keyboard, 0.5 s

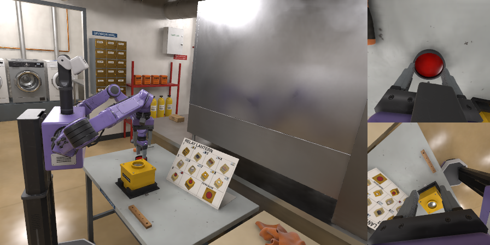R -165 425 1073, 0 100 2, -95 0 -31, 56. L -263 763 1674, -1 100 1, 68 1 -74, 70. Base. Camera 809, 2 28 96, 100 -8 0

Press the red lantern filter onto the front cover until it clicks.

R> d3 f1 s12
